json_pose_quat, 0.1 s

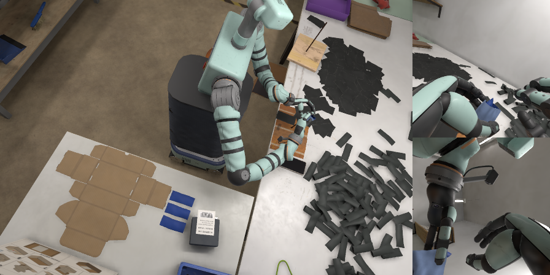R 477 -97 980, 58 81 -12, -30 35 89, 22, tips 13 22 105, 18 57 105, 3 57 105. L 488 -53 933, 73 -54 -41, -60 -80 -2, 36, tips 13 -15 105, 18 -64 105, 4 -64 105. Base. Camera 89 -830 1992, -4 42 -91, 95 29 10
{"right": {"position": [0.477, -0.097, 0.980], "rotation": [0.344, 0.058, 0.745, 0.568], "gripper": 0.022, "thumb": [0.013, 0.022, 0.105], "index": [0.018, 0.057, 0.105], "middle": [0.003, 0.057, 0.105]}, "left": {"position": [0.488, -0.053, 0.933], "rotation": [0.164, 0.795, -0.272, 0.517], "gripper": 0.036, "thumb": [0.013, -0.015, 0.105], "index": [0.018, -0.064, 0.105], "middle": [0.004, -0.064, 0.105]}, "base": [0.000, 0.000, 0.000]}

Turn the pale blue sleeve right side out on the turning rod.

{"right": {"position": [0.476, -0.096, 0.980], "middle": [0.004, 0.057, 0.105]}, "left": {"position": [0.487, -0.054, 0.933], "rotation": [0.165, 0.794, -0.272, 0.518], "gripper": 0.035, "thumb": [0.013, -0.016, 0.105], "index": [0.018, -0.062, 0.105], "middle": [0.004, -0.062, 0.105]}}
